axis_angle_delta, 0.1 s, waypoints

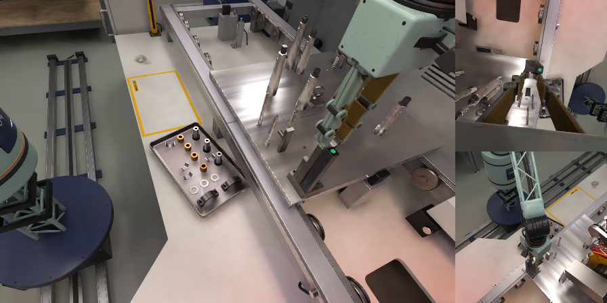R 830 -418 398, 1 -1 -100, -100 0 -1, 35. Base. Camera 473 -614 727, 31 53 -79, 91 -39 9

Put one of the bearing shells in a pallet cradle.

position: 0.0 -0.1 0.0; rotation: 0.00 -0.05 -1.00 0.4; gripper: 5.1
base: 0.0 0.0 0.0
